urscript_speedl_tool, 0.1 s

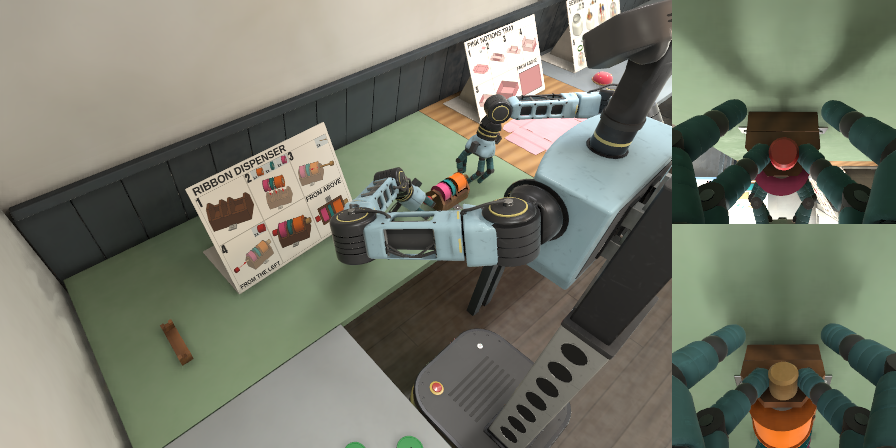R 410 868 1046, -20 97 -16, 62 0 -79, 49, tips 19 -33 131, 19 32 131, -19 16 134, -19 -17 134. L 247 878 921, 52 75 40, -61 0 79, 48, tips 19 32 131, 19 -32 131, -19 -16 134, -19 17 134. Base. Camera 922, -1 72 69, 100 1 0

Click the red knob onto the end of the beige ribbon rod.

speedl(in_tool([0.000, 0.000, 0.000, 0.00, 0.00, 0.00]), a=5) # right
rq_move(144) # right
set_thumb([0.000, 0.000, 0.000]) # right
set_index([0.000, 0.000, 0.000]) # right
set_middle([0.000, 0.000, 0.000]) # right
set_ring([0.000, 0.000, 0.000]) # right
speedl(in_tool([-0.015, -0.005, 0.006, -0.02, 0.00, -0.04]), a=5) # left
rq_move(145) # left
set_thumb([0.000, 0.000, 0.000]) # left
set_index([0.000, 0.000, 0.000]) # left
set_middle([0.000, 0.000, 0.000]) # left
set_ring([0.000, 0.000, 0.000]) # left
set_base([0.000, 0.000, 0.00])
